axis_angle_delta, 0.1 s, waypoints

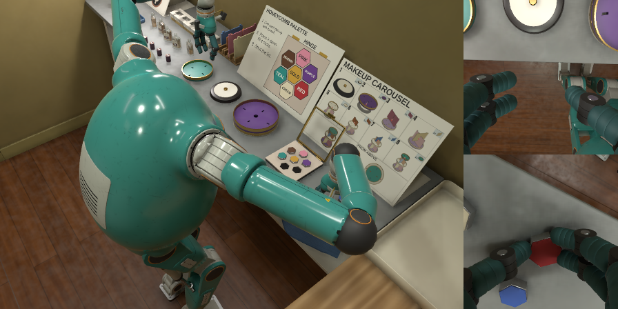R 372 -340 816, 0 2 -100, -50 87 2, 18, tips 0 -17 143, 12 16 145, -12 21 145. L 357 300 1041, -1 1 -100, -1 -100 -1, 42, tips 0 30 145, 12 -29 146, -12 -29 146. Base. Camera -300 -773 1850, 39 56 -73, 81 -58 -1

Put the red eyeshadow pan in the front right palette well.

right position: 0.1 0.0 0.0; rotation: 0.19 0.46 -0.87 1.0; gripper: 0.3; thumb: 0.0 2.1 -1.0; index: 0.0 -1.6 -0.7; middle: 0.0 -2.2 -0.8
left position: 0.0 0.0 0.0; gripper: 4.3; thumb: 0.0 0.0 0.0; index: 0.0 0.0 0.0; middle: 0.0 0.0 0.0
base: 0.0 0.0 0.0
